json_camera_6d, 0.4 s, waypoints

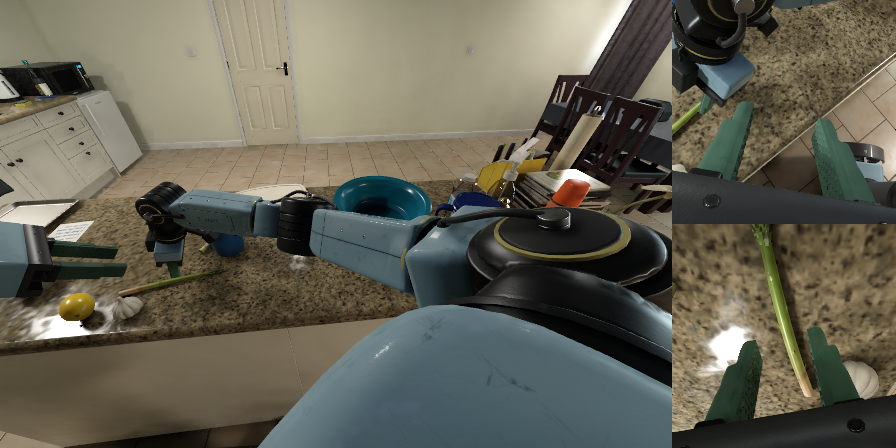R -405 106 615, -32 70 64, 30 72 -63, 36. L -366 60 395, 50 18 85, 74 43 -52, 46. Camera 540, 0 -77 -64
{"right": {"position": [-0.405, 0.106, 0.615], "rotation": [0.900, 0.005, 0.437, 0.301, 0.718, -0.628], "gripper": 0.036}, "left": {"position": [-0.366, 0.060, 0.395], "rotation": [0.459, -0.885, -0.083, 0.737, 0.431, -0.520], "gripper": 0.046}}

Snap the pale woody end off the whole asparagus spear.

{"right": {"position": [-0.412, 0.115, 0.631], "rotation": [0.898, 0.007, 0.440, 0.299, 0.724, -0.622], "gripper": 0.036}, "left": {"position": [-0.366, 0.060, 0.395], "rotation": [0.459, -0.885, -0.083, 0.737, 0.431, -0.521], "gripper": 0.046}}
